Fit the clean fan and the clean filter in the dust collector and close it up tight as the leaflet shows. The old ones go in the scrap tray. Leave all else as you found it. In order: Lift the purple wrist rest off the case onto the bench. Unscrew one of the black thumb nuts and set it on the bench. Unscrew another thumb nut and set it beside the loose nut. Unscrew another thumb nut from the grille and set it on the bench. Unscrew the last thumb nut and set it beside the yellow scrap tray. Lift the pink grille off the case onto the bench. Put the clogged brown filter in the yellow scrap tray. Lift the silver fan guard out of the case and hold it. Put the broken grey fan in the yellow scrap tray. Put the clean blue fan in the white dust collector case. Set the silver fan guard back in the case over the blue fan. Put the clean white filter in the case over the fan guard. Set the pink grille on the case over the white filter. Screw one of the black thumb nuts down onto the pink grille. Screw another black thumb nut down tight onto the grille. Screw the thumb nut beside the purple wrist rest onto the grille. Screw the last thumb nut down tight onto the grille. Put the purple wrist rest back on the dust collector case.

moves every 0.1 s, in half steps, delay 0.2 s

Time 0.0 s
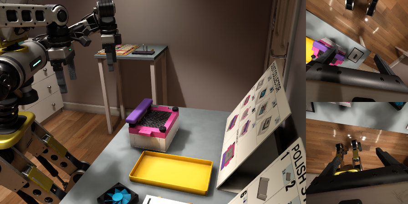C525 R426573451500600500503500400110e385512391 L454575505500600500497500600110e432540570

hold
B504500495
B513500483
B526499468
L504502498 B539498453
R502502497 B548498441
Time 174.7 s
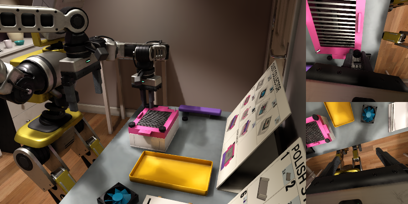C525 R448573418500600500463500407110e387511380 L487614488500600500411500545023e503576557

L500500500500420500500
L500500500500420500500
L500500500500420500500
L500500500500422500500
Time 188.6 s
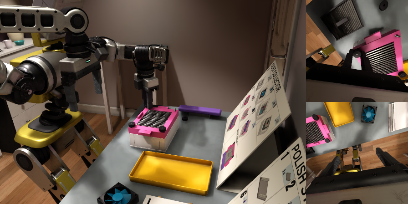C525 R448573418500600500463500407110e387511380 L487614488500600500556500417023e503580555

hold
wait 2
L500498500e502492501
L500496500
L500500500
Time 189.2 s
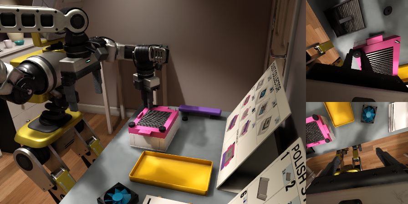C525 R448573418500600500463500407110e387511380 L487614488500600500563500422023e503580555

hold
hold
hold
hold
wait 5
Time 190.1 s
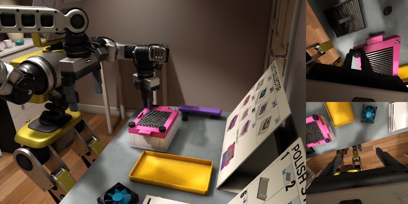C525 R448573418500600500463500407110e387511380 L487614488500600500562500422023e503580556

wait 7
L500500500500500500515
L500500500500500500513
hold
hold
hold
hold
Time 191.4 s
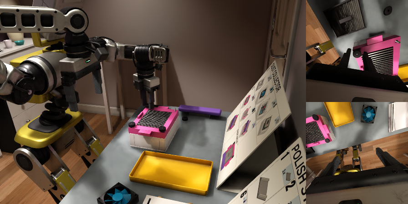C525 R448573418500600500463500407110e387511380 L487614488500600500562500422036e503580556

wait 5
L500500500500510500500
L500500500500534500500
L500500500500554500500
L500500500500560500500
L500500500500560500500
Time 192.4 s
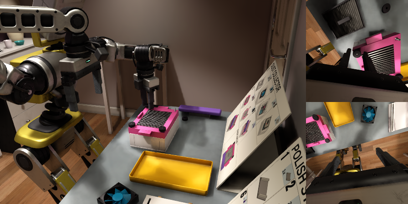C525 R448573418500600500463500407110e387511380 L487614488500600500553500415036e503580556

L500500500500560500500
L502500501500562500500
L502500501500562500500
L500500500500562500500
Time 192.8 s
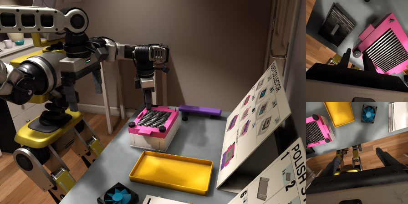C525 R448573418500600500463500407110e387511380 L487614488500600500510500401036e503579556

L500500500500562500500
L500500500500560500500
L500500500500560500500
L500500500500562500500
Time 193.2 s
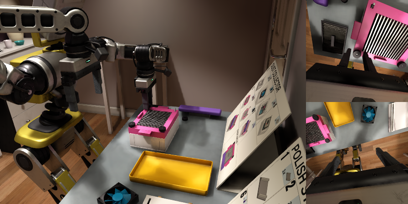C525 R448573418500600500463500407110e387511380 L488614488500600500464500407036e503579556

L500500500500562500500
L500500500500560500500
L500500500500560500500
L499500502500562500500
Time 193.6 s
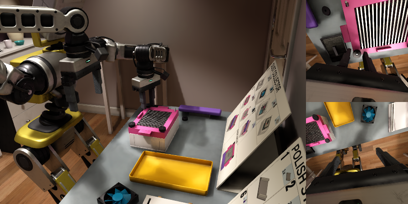C525 R448573418500600500463500407110e387511380 L488614488500600500426500433036e503579556

L499500502500562500500
L500500500500562500500
L500500500500562500500
L500500500500560500500
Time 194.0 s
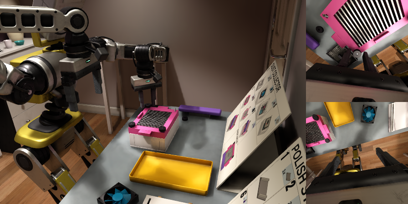C525 R448573418500600500463500407110e387511380 L487614488500600500404500473036e503579556

L500500500500560500500
L501500498500562500500
L501500498500562500500
L500500500500560500500
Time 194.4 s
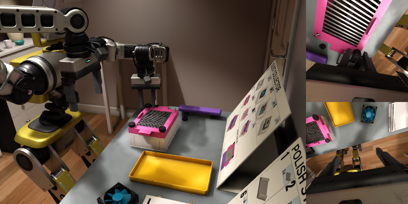C525 R448573418500600500463500407110e387511380 L487614488500600500402500519036e503578556

L500500500500560500500
L500500500500562500500
L500500500500552500500
L498500499500528500500
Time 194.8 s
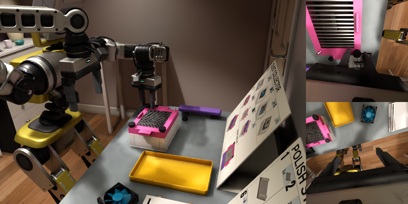C525 R448573418500600500463500407110e387511380 L488614488500600500421500561036e503578556

hold
L500500500
hold
hold
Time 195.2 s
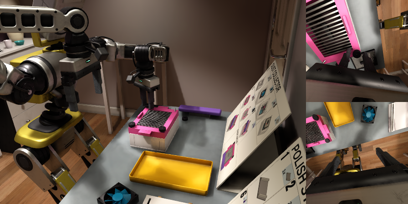C525 R448573418500600500463500407110e387511380 L487614488500600500438500578036e503578556

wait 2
L500500500500500500496
hold
L500500500500500500496
L500500500500500500496
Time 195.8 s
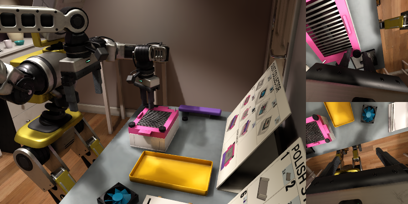C525 R448573418500600500463500407110e387511380 L487614488500600500437500578032e503578556

L500500500500500500496
L500500500500500500496
L500500500500500500496
L500500500500500500496
